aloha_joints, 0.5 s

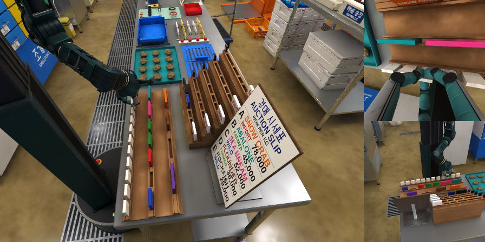R joints 66 -21 102 50 -99 80, 224 -53 861, 10 23 -97, -79 -57 -22, 3, tips 0 -6 151, 6 3 152, -14 8 153. Torso joints 843. Base. Camera 115 -682 1411, 31 58 -75, 87 -49 -3
[1.159, -0.371, 1.776, 0.873, -1.736, 1.389, 0.02, 0.000, -0.006, 0.151, 0.006, 0.003, 0.152, -0.014, 0.008, 0.153, 0.843, 0.000, 0.000, 0.000]

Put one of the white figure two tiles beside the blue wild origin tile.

[1.153, -0.387, 1.846, 0.883, -1.766, 1.435, 0.08, 0.000, 0.011, 0.141, -0.016, -0.009, 0.135, 0.012, -0.007, 0.136, 0.843, 0.000, 0.000, 0.000]
